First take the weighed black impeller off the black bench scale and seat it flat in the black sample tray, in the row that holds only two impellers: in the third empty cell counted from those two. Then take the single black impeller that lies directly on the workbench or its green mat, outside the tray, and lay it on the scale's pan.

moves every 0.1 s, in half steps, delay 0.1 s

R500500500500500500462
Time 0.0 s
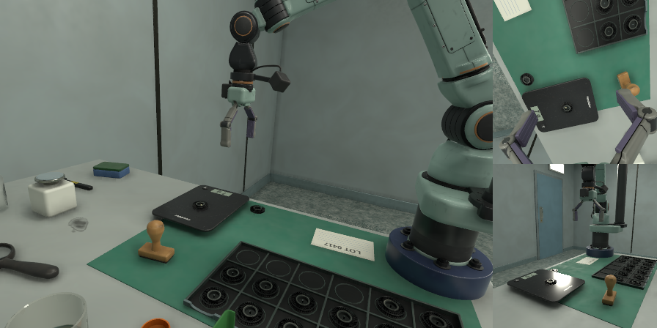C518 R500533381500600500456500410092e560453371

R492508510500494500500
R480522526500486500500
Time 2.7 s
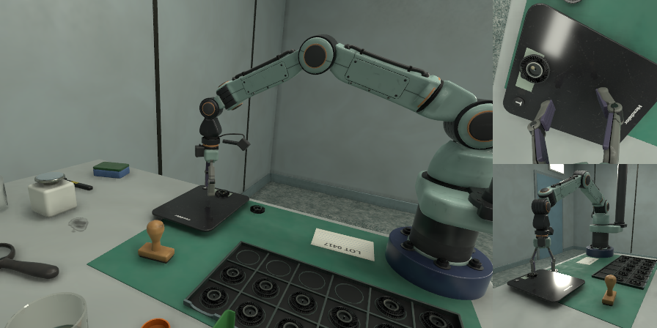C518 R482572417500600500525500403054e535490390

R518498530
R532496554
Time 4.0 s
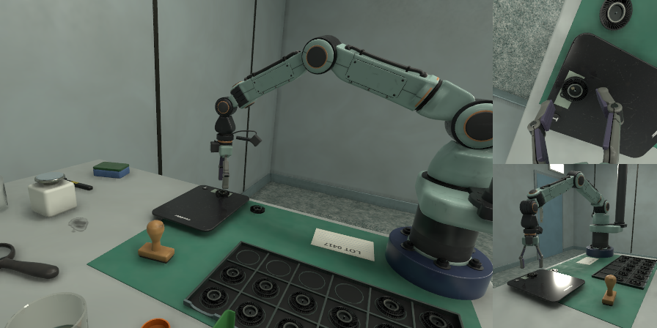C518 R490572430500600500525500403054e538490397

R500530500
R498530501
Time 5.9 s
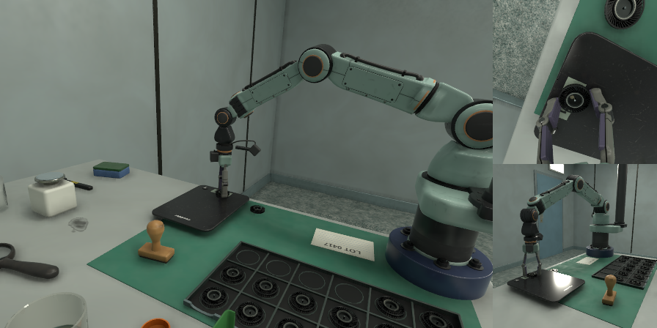C518 R490578430500600500525500403039e537494398

R501488496
R503474489500496500500
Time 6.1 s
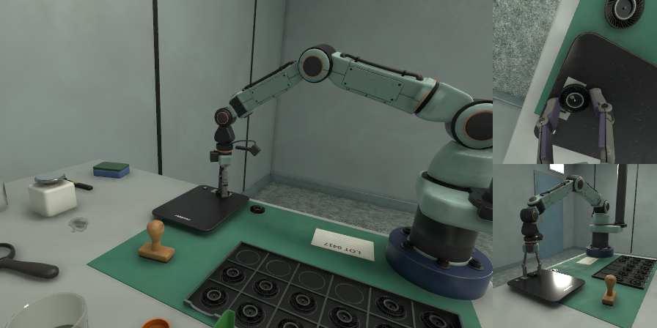C518 R490578430500600500525500403039e537494398

R513458470500486500500
R522452449500476500500
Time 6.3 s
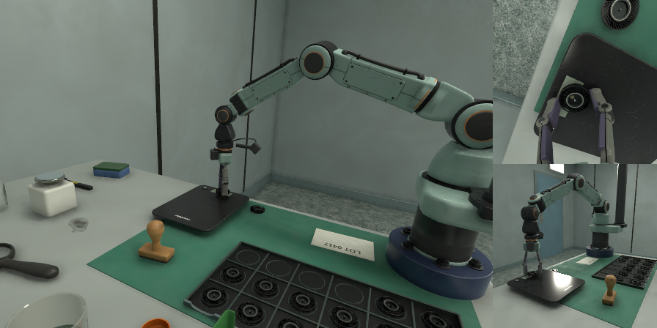C518 R490576429500600500526500403039e537492397

R534454423500470500500
R541460403500466500500
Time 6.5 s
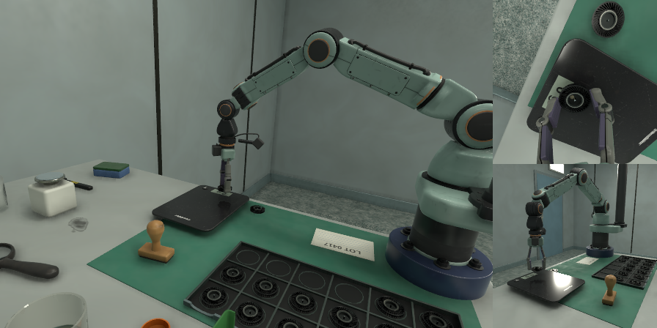C518 R492572425500600500533500406039e538487394

R548468390499466498500
R549476386499466498500
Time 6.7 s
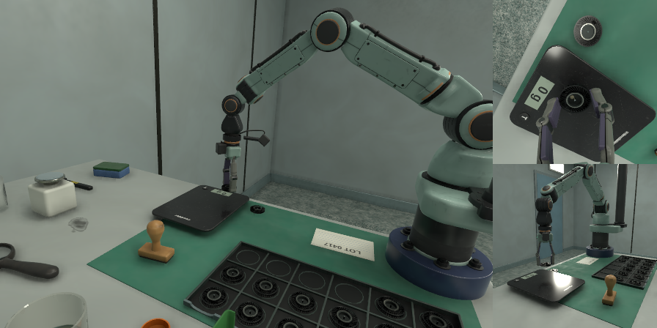C518 R495568417499600500542500409039e539480387

R550486384499466498500
R550492384500466500500
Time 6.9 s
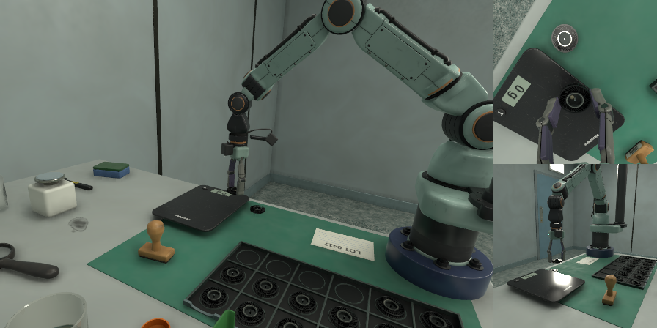C518 R500567407500600500551500414039e541473380

R552498381500466500500
R550500384500466500500
